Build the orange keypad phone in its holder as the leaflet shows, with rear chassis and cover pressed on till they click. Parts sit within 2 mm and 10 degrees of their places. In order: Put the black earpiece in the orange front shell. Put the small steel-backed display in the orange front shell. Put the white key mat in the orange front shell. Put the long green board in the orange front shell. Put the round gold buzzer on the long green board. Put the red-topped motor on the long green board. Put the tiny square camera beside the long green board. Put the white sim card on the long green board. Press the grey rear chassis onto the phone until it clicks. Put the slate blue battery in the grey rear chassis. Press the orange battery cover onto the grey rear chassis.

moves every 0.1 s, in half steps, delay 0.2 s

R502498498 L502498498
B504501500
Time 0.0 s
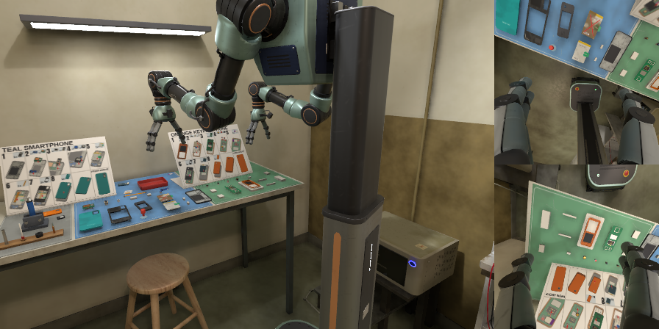C516 R511575606499600500435500424126t500425646i512574647m488574647e571539556 L424562528500600501565499576126t500575645i512426647m488426647e477529476

B513503500
B526506500
B539509500
B548511500
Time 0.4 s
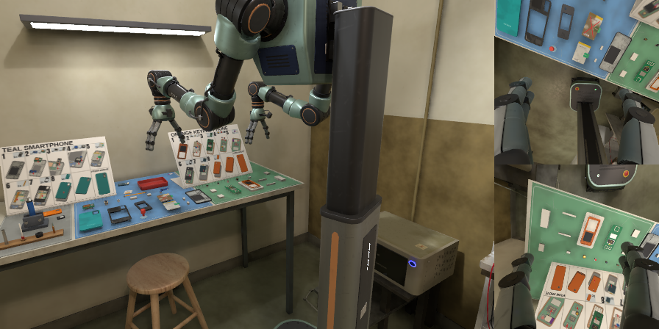C516 R510574607499600500435500424126t500425646i512574647m488574647e569539557 L423562529500600501565499576126t500575645i512426647m488426647e475529477

B553513499
B555513499
R503496495 B553513499
B546511500
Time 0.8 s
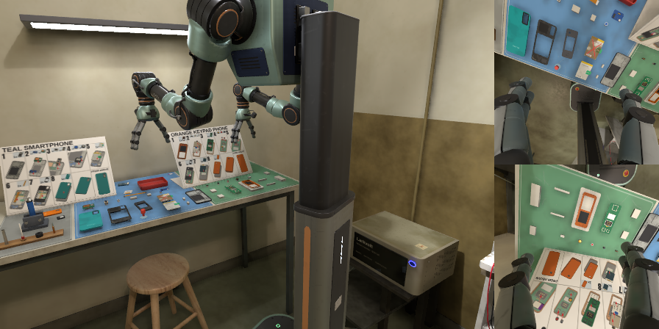C516 R493575615499600500435500424126t500425646i512574647m488574647e552539566 L406563538500600500565499576126t500575645i512426647m488426647e459529486

B536509500
B525506500
B512502500
hold
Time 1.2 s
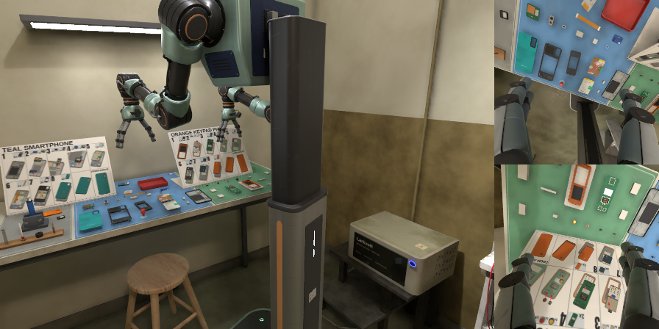C516 R474575625500600500435500424126t500425646i512574647m488574647e535539575 L387563548501600500565499576126t500575645i512426647m488426647e441529495

hold
hold
hold
hold
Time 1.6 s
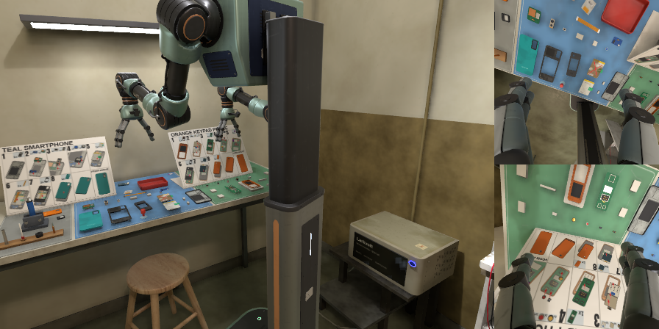C516 R474575625499600500435500424126t500425646i512574647m488574647e533539576 L387562548500600501565499576126t500575645i512426647m488426647e439529496

hold
hold
hold
hold
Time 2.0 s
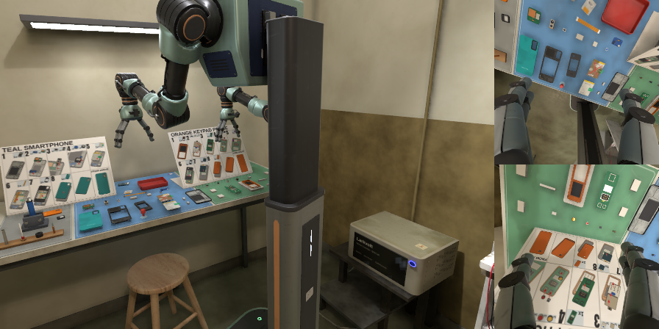C516 R473575626499600500435500424126t500425646i512574647m488574647e532539576 L386562548501600500565499576126t500575645i512426647m488426647e438529496

hold
R489498483500504500500
R475500467500510500500
R459500446500514500500
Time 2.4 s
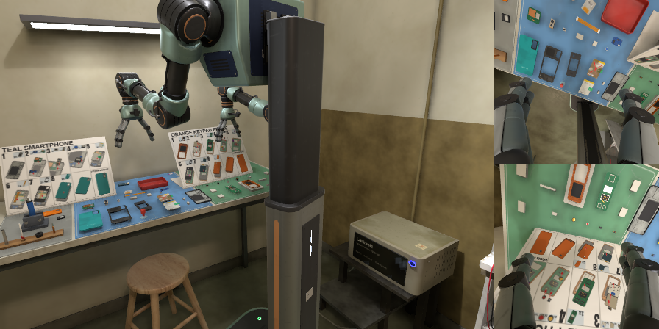C516 R473575626499600500435500424126t500425646i512574647m488574647e532539576 L386562548500600501565499576126t500575645i512426647m488426647e439529496

R453500432500518500500
R452502424502520500500
R452502422502520500500
R454502424500520500500
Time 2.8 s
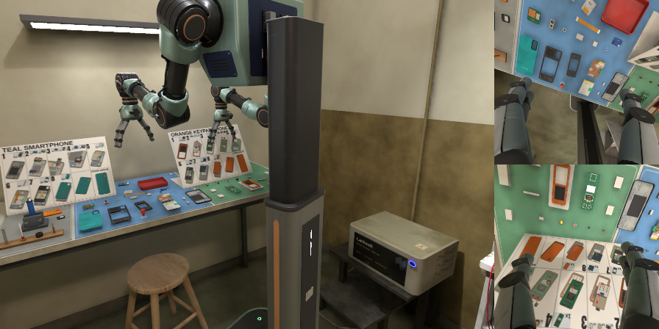C516 R466575617499600500428499431126t500425646i512574647m488574647e525542568 L386562548500600500565499576126t500575645i512426647m488426647e439529496

R455500428500520500500
R467500444500514500500
R484498472500506500500
R497498492
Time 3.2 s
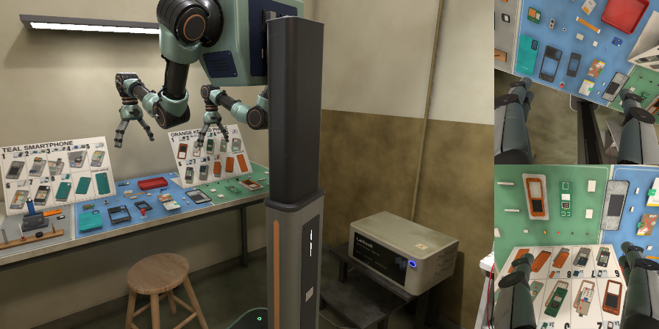C516 R456576602499600501419500442126t500425646i512574647m488574647e515543552 L386562548500600501565499576126t500575645i512426647m488426647e439529496

hold
hold
hold
R502498498
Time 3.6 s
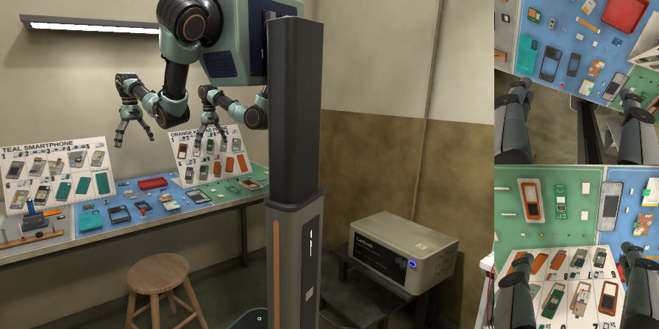C516 R454576598499600501417500444126t500425646i512574647m488574647e512542548 L386562548501600501565499576126t500575645i512426647m488426647e439529496

hold
R503496495
hold
hold
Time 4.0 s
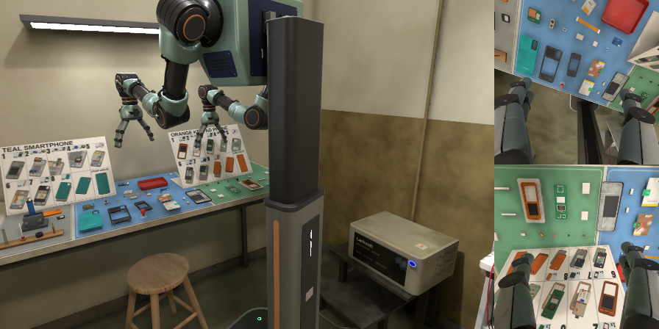C516 R454576598499600501417500444126t500425646i512574647m488574647e512542548 L386562548501600501565499576126t500575645i512426647m488426647e439529496

hold
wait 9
R499518496500502500500t500508500i500492500m500492500
R499542494t500512500i500488500m500488500
R499564492500504500500t500511500i500489500m500489500
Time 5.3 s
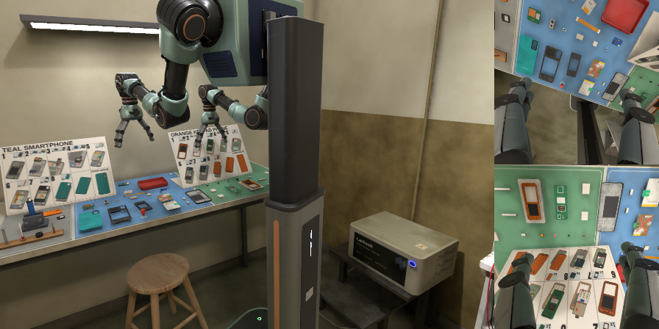C516 R455576598499600501417500444126t500425646i512574647m488574647e512542548 L386562548501600501565499576126t500575645i512426647m488426647e439529496

R497576492t500509499i500490499m500490499
R494586489500506502500t500507500i500489500m500489500
R492584489500506502500t500506500i500489500m500489500
R490580489t500506500i500488500m500488500
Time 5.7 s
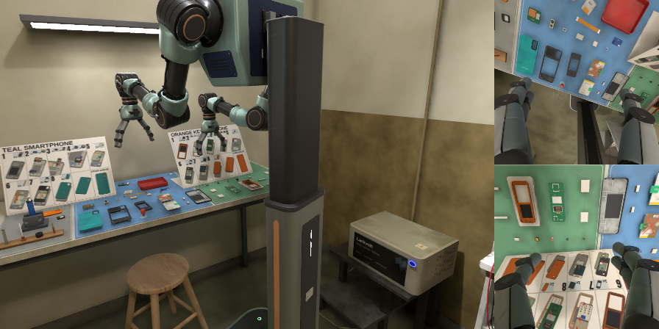C516 R454588597500600500416500446105t500438646i512560647m488560647e515543546 L386562548500600501565499576126t500575645i512426647m488426647e439529496

R491566491500504500500t500507500i500489497m500489497
R491548493t500507500i500489493m500489493
R495532493t500508499i500487486m500487486
R497516494t500508498i500488487m500488487
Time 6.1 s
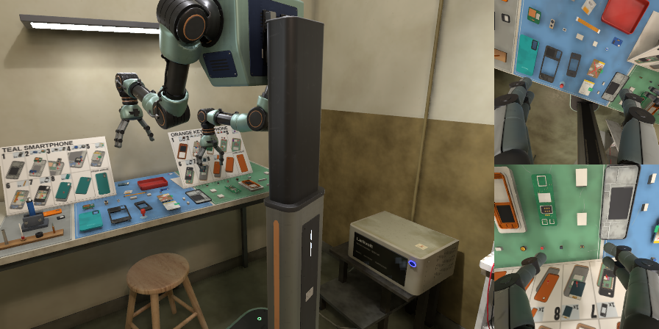C516 R452604595500600500414500449083t500446646i512546646m488546646e515543546 L386562548500600501565499576126t500575645i512426647m488426647e439529496

Rt500509494i500489491m500489491
Rt500509490i500491496m500491496
Rt500511487i500498499m500498499
Rt500511489i500497499m500497499
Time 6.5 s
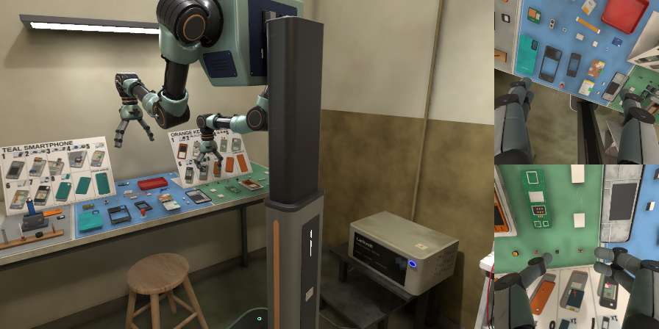C516 R451609595500600500414500449057t500456644i512530632m488530632e515543546 L386562548500600501565499576126t500575645i512426647m488426647e439529496

Rt500509494i500498500m500498500
Rt500507498
Rt500497504i500498500m500498500
Rt500493503i500499500m500499500
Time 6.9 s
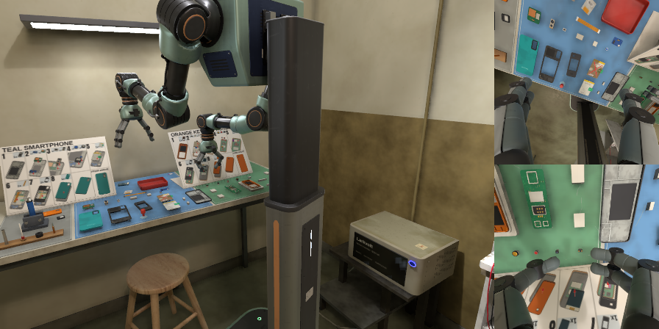C516 R451609595500600500414500449039t500470630i512526631m488526631e515543546 L386562548501600501565499576126t500575645i512426647m488426647e439529496

Rt500502499
Rt500510495i500497499m500497499
Rt500516493i500493497m500493497
Rt500501499i500501500m500501500
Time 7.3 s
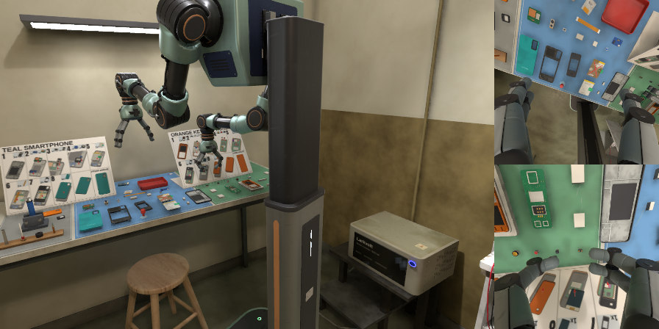C516 R451609595500600500414500449040t500467633i512524631m488524631e515543546 L386562548501600501565499576126t500575645i512426647m488426647e439529496

Rt500497501
hold
hold
hold
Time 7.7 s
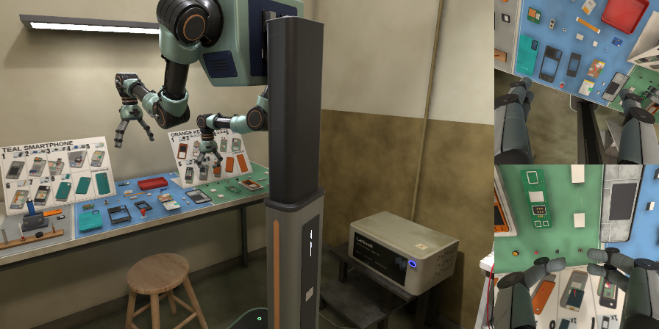C516 R451609595500600500414500449029t500476628i512522630m488523630e515543546 L386562548501600501565499576126t500575645i512426647m488426647e439529496

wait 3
Rt500499502i500502502m500502502
Rt500490510i500511510m500511510
Rt500474517i500528516m500528516
Rt500463515i500541514m500541514
Rt500466507i500537506m500537506
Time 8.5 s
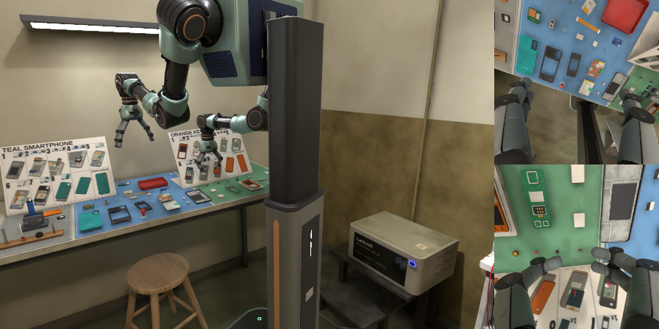C516 R451609595500600500414500449045t500469636i512531637m488531637e515543546 L386562548501600501565499576126t500575645i512426647m488426647e439529496

hold
Rt500487498i500509499m500509499
hold
Ri500501500m500501500
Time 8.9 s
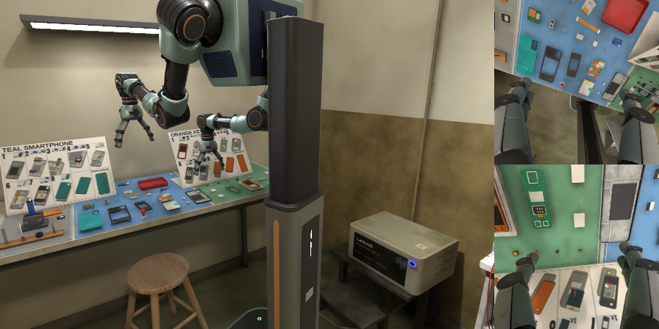C516 R451609595500600500414500449124t500431647i512572647m488572647e515543546 L386562548501600501565499576126t500575645i512426647m488426647e439529496

R502498500500502500500t500505500i500495500m500495500
R498502502500506500500t500512500i500488500m500488500
R497508505500510502500t500512500i500489500m500489500
R495514507500514502500t500509499i500490499m500490499
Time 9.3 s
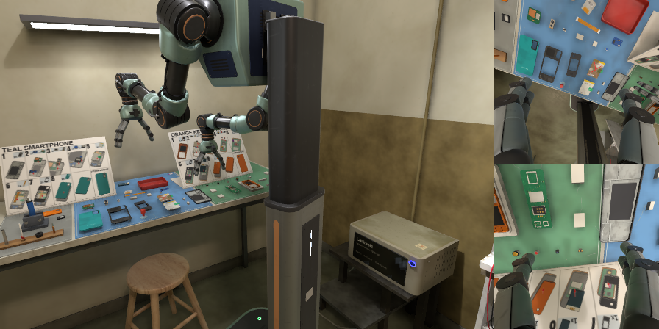C516 R451609595500600500413500450124t500429646i512571647m488571647e515543546 L386562548501600501565499576126t500575645i512426647m488426647e439529496

R495518509502516500500t500506499i500490499m500490499
R494520511502518500500t500505500i500489500m500489500
R494522511500520500500t500505500i500488500m500488500
R493520509500520500500t500506500i500487500m500487500
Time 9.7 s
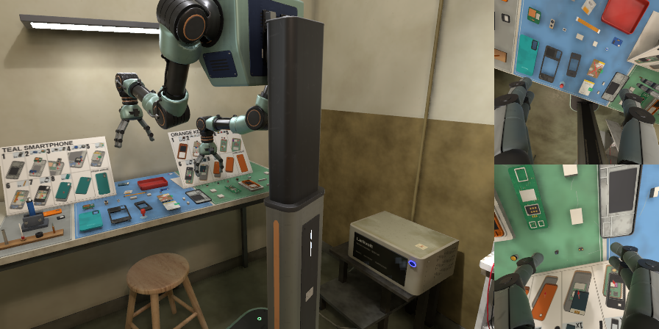C516 R449612596499600501409500458100t500440645i512558647m488558647e514543548 L386562548500600501565499576126t500575645i512426647m488426647e439529496

R493518509500520500500t500508500i500488500m500488500
R493520509500518502500t500508500i500488500m500488500
R493520509500518502500t500509500i500488500m500488500
R495524509500520500500t500509500i500488500m500488500
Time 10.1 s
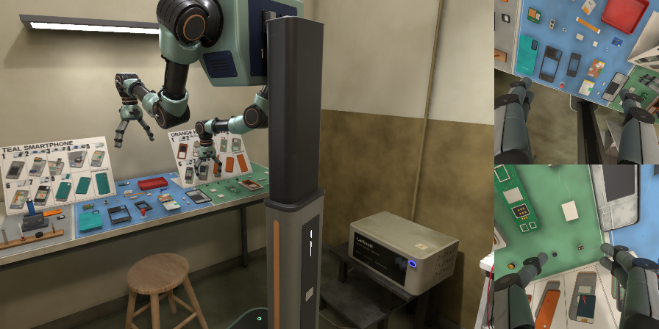C516 R447617599500600501404500472076t500449645i512542647m488542647e512542551 L386562548500600501565499576126t500575645i512426647m488426647e439529496

R493520509502518500500t500509500i500488500m500488500
R493518509502516500500t500510500i500488500m500488500
R493514509500514502500t500512500i500488500m500488500
R497510507500510502500t500512500i500495500m500495500
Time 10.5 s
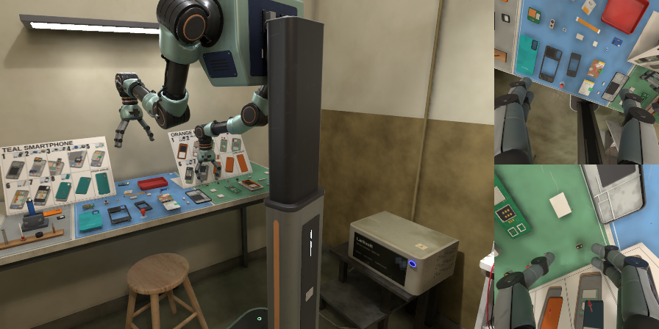C516 R446622601500600501401500485052t500459646i512528647m488528647e509540555 L386562548500600501565499576126t500575645i512426647m488426647e439529496

R498506502500508500500t500512500i500495500m500495500
R500502500t500512500i500496500m500496500
Rt500501500i500498500m500498500
Rt500507498i500492498m500492498
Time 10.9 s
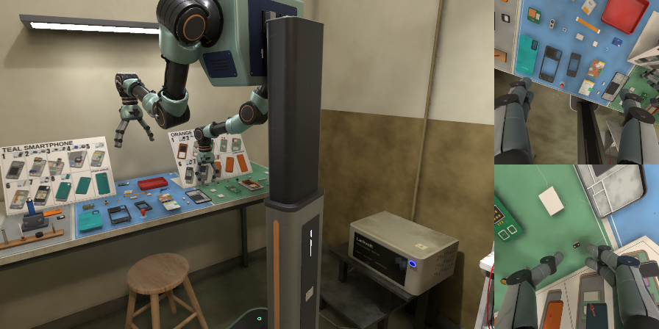C516 R445624603500600501400500492029t500473646i512520647m488520647e507539558 L386562548500600501565499576126t500575645i512426647m488426647e439529496

Rt500505500i500499500m500499500
Rt500506499i500496499m500496499
Rt500511497i500493498m500493498
Rt500501500i500499500m500499500
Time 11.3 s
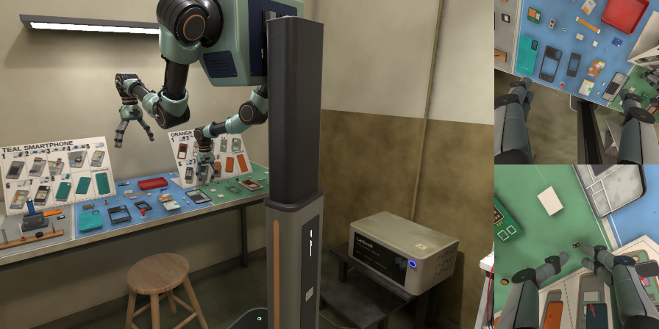C516 R445624603500600501400500492018t500480645i512514646m488514646e507538558 L386562548501600501565499576126t500575645i512426647m488426647e439529496

Rt500499501i500504501m500504501
hold
Ri500504501m500504501
hold
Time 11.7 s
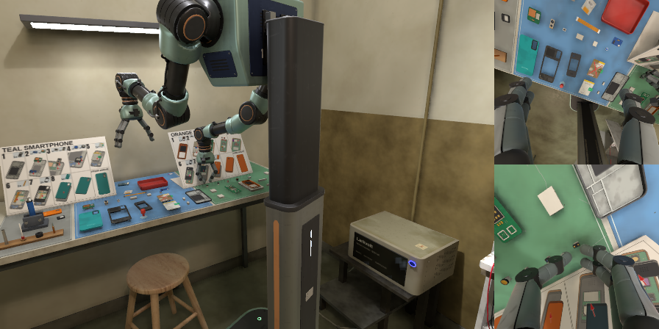C516 R445624603500600501400500492013t500483645i512514646m488514646e507538558 L386562548501600501565499576126t500575645i512426647m488426647e439529496

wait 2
R501502496
R501508496
R501510494500502500500
R499510494
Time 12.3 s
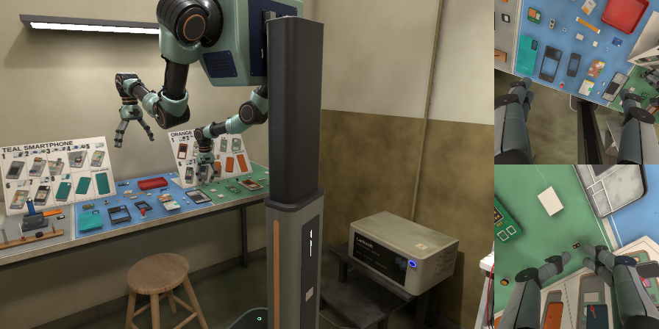C516 R445625603500600501400500492016t500483645i512516647m488516647e507538558 L386562548500600501565499576126t500575645i512426647m488426647e439529496

R501512494
R501510496
hold
R502500498500502502500
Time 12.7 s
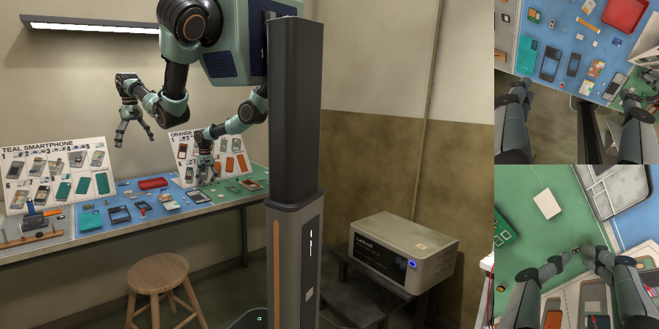C516 R445628602500600501400500493016t500483645i512516647m488516647e506538558 L386562548500600501565499576126t500575645i512426647m488426647e439529496

hold
hold
hold
hold
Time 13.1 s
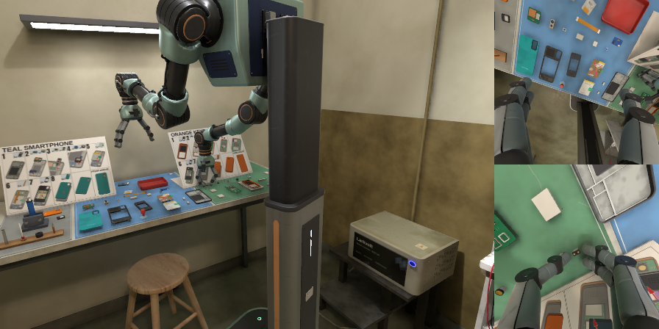C516 R445629602499600501400499494016t500483645i512516647m488516647e506538558 L386562548500600501565499576126t500575645i512426647m488426647e439529496

R502498500
hold
R502498500
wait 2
Rt500504500i500495500m500495500
hold
Rt500504500i500495500m500495500
Rt500504500i500495500m500495500
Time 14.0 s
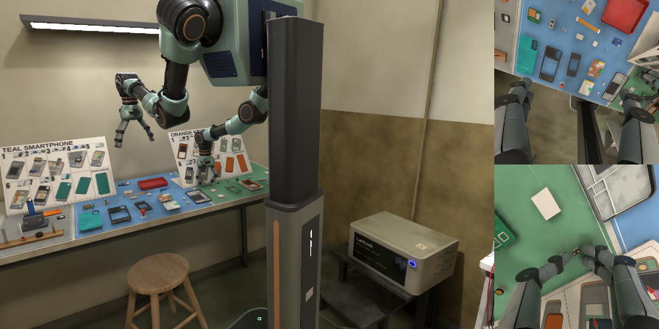C516 R445629602499600501400499494013t500484645i512515647m488515647e506538559 L386562548501600501565499576126t500575645i512426647m488426647e439529496

Rt500504500i500495500m500495500
Rt500502500i500499500m500495500
Rt500499500m500495500
Rt500502499i500497498m500499499
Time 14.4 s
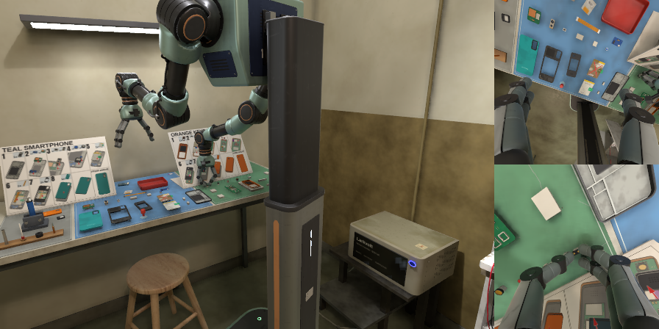C516 R445629602499600501400499494005t500488646i512511647m488509647e506538559 L386562548500600501565499576126t500575645i512426647m488426647e439529496

Ri500496499
Rt500503499
hold
R502496500
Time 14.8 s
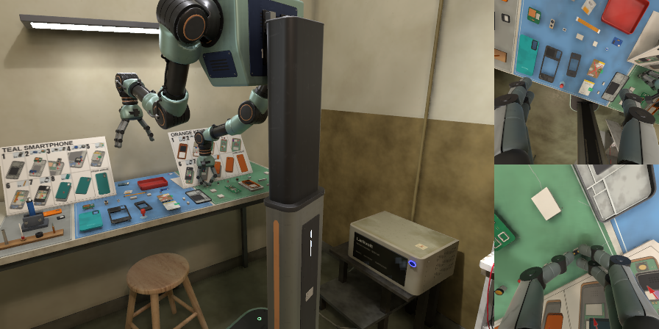C516 R445629602499600501400499494003t500488645i512510647m488506646e506538559 L386562548501600501565499576126t500575645i512426647m488426647e439529496

R502494500
hold
hold
hold
hold
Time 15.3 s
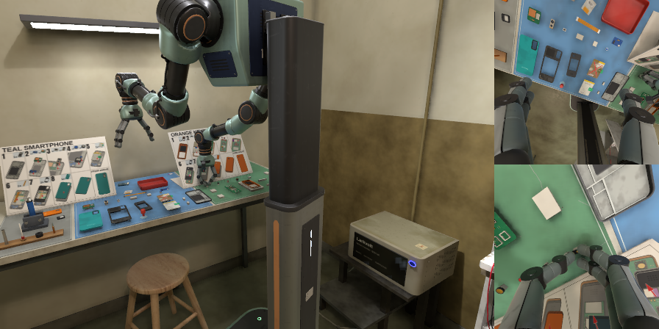C516 R445628602499600501400499494001t500489645i512509647m488507646e506538558 L386562548501600501565499576126t500575645i512426647m488426647e439529496

hold
hold
Ri500500499m500501500
Rt500497501i500504500m500505501
Rt500493501i500508500m500509501
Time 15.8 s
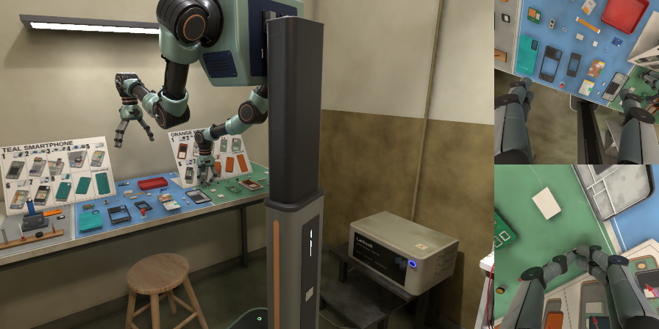C516 R445628602499600501400499494001t500490645i512508647m488507646e506538558 L386562548501600501565499576126t500575645i512426647m488426647e439529496

Rt500492501i500509501m500510501
Rt500494500i500507500m500507500
hold
hold
